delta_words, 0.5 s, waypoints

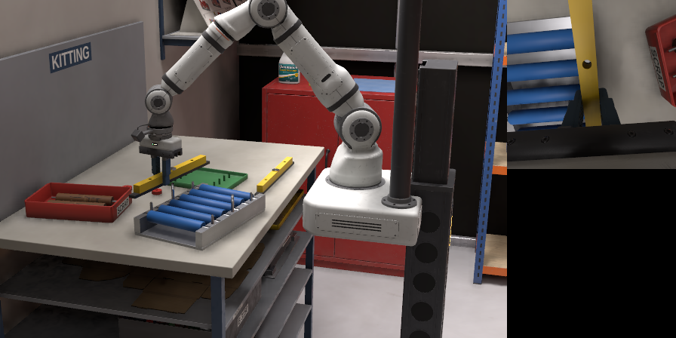R -253 657 1970, -1 100 -1, -87 0 50, 20. Base. Camera 780, 0 30 95, 100 0 0

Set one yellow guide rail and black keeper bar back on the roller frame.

R down 12 tipaway 0 close 11 B500500500
